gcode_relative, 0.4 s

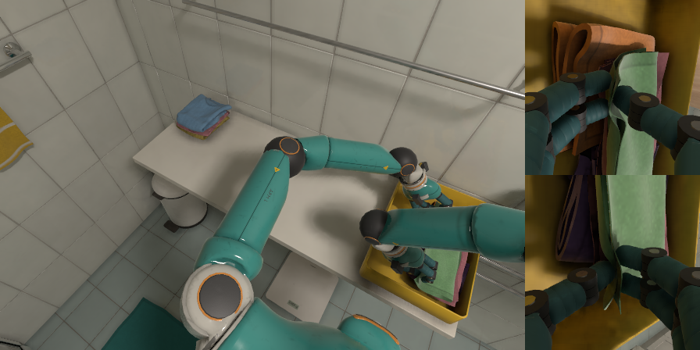R 420 -63 924, 24 -61 -76, 5 -77 63, 0, tips 0 -6 143, 12 10 146, -12 9 145. L 621 -41 927, 25 -61 -75, 5 -77 64, 0, tips 0 8 144, 12 -9 146, -12 -8 145. Base. Camera -6 92 1667, 48 37 -79, 58 -81 -2

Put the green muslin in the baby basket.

T2 G91 G1 X-0.2 Y2.2 Z0.3
